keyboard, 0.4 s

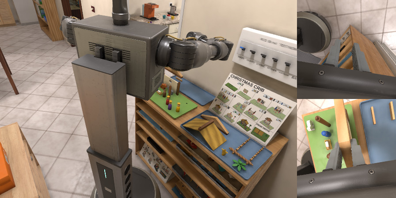R 214 629 1262, -29 89 35, 79 2 61, 19. L -285 729 1281, 0 100 0, 47 0 88, 25. Base. Camera 862, 2 59 80, 100 -4 0

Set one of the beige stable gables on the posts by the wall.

R> a1 f30 w3 x19
